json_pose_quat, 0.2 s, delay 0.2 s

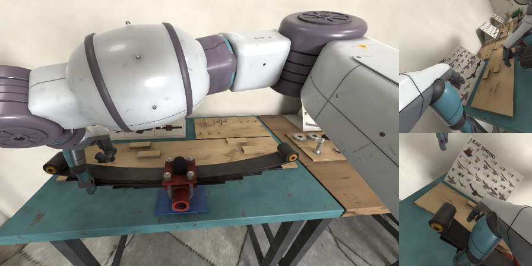R 592 236 94, 0 0 -100, 100 -2 0, 61, tips 21 3 153, 22 115 154, 9 54 93. L 710 493 186, 17 -20 -97, -63 73 -26, 119, tips 21 13 152, 30 -130 153, 6 -131 155. Base. Head -4 31. Camera 269 -6 394, 86 -6 -51, -7 -100 0
{"right": {"position": [0.592, 0.236, 0.094], "rotation": [0.001, -0.714, -0.700, 0.000], "gripper": 0.061, "thumb": [0.021, 0.003, 0.153], "index": [0.022, 0.115, 0.154], "middle": [0.009, 0.054, 0.093]}, "left": {"position": [0.710, 0.493, 0.186], "rotation": [0.046, -0.345, 0.929, -0.124], "gripper": 0.119, "thumb": [0.021, 0.013, 0.152], "index": [0.030, -0.130, 0.153], "middle": [0.006, -0.131, 0.155]}, "base": [0.000, 0.000, 0.000], "head": [-0.070, 0.542]}

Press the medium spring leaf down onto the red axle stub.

{"right": {"position": [0.581, 0.237, 0.097], "rotation": [0.001, -0.715, -0.699, 0.000], "gripper": 0.069, "thumb": [0.022, -0.002, 0.155], "index": [0.021, 0.129, 0.153]}, "left": {"position": [0.711, 0.493, 0.185], "thumb": [0.021, 0.014, 0.152], "middle": [0.006, -0.130, 0.154]}}
